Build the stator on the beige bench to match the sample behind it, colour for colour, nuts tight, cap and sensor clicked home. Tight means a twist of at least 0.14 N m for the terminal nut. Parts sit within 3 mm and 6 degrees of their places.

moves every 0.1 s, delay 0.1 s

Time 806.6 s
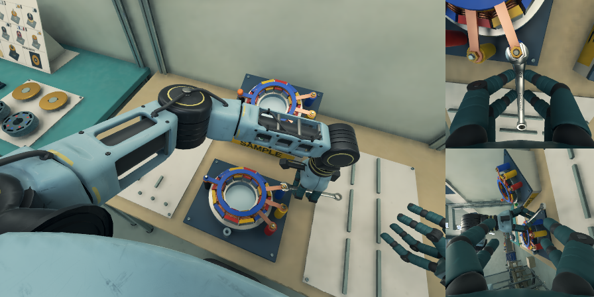C556 R598615280445525580515597479069t519457631i519543631m481542631r481458631e622538191 L560640309500600499529501596009t518512631i519487631m481489631r481513631e485569315

hold
hold
hold
hold
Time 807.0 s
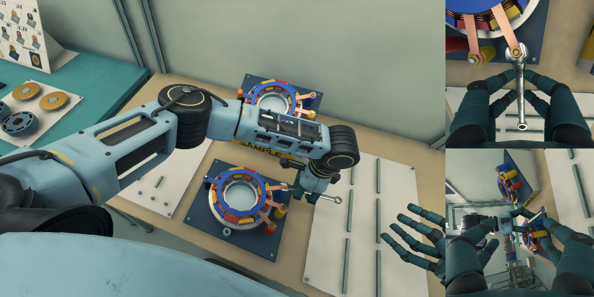C556 R598615280445525580515597479069t519457631i519543631m481542631r481458631e622538191 L559640309500600499534500594009t518512631i519487631m481490631r481513631e485569315

L499499498500499500500
L499499499500496500500
L500499500500493500500
L500499501500492500500
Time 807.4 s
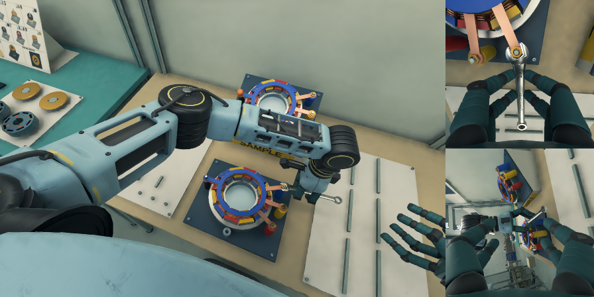C556 R598615280445525580515597480069t519457631i519543631m481542631r481458631e622538191 L559640309500600500531500595009t518512631i519487631m481489631r481513631e485569315

L502499501
L505499501
L507499500500498499500
L507499500
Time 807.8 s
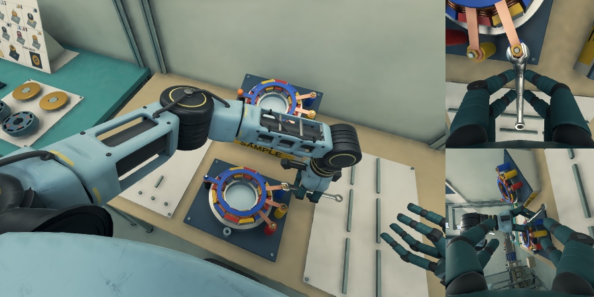C556 R598615280445525580515597480069t519457631i519543631m481542631r481458631e622538191 L561640310500600499526501597009t518512631i519487631m481488631r481512631e486569314

L507499500
L506499500500499500500
L504499500
hold
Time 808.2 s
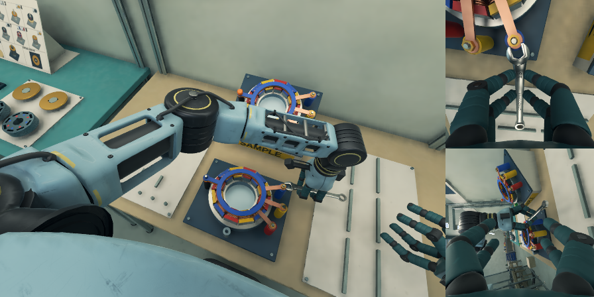C556 R598615280445525580515597480069t519457631i519543631m481542631r481458631e622538191 L563640310500600499525501597009t518512631i519487631m481488631r481512631e488569313

hold
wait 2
L502499494500499500500
L505499487500498500500
L504500481500497500500
